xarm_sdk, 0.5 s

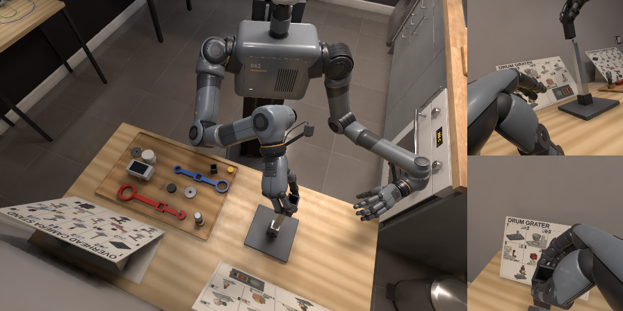R 607 48 365, 23 53 -81, 94 -33 5, 24, tips 17 25 124, 25 65 124, 6 65 124, -14 43 57. L 494 354 109, 15 -73 -67, -68 41 -61, 96, tips 17 13 122, 29 -106 123, 6 -107 125, -18 -107 121. Base. Camera 842 -93 976, -51 -3 -86, -8 100 1
right.set_servo_cartesian([607.4, 48.1, 365.0, 176.4, -35.4, 72.6])
right.set_gripper_position(213)
right.move_thumb(16.8, 24.7, 123.5)
right.move_index(25.2, 65.1, 124.5)
right.move_middle(5.6, 65.4, 124.3)
right.move_ring(-13.6, 42.9, 56.7)
left.set_servo_cartesian([494.4, 353.5, 108.5, -137.7, -25.8, -142.9])
left.set_gripper_position(850)
left.move_thumb(16.9, 12.7, 121.9)
left.move_index(29.1, -106.0, 123.5)
left.move_middle(5.6, -106.9, 124.6)
left.move_ring(-18.0, -107.0, 121.0)
base.move(0.0, 0.0, 0.0)

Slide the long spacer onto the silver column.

right.set_servo_cartesian([602.9, 46.5, 352.4, 179.0, -34.9, 71.5])
right.set_gripper_position(81)
right.move_thumb(19.5, 52.4, 114.5)
right.move_index(24.2, 51.4, 120.3)
right.move_middle(5.6, 52.1, 119.2)
right.move_ring(-13.4, 42.5, 56.7)
left.set_servo_cartesian([494.3, 353.3, 108.7, -137.8, -25.8, -142.9])
base.move(-0.1, 0.0, 0.0)
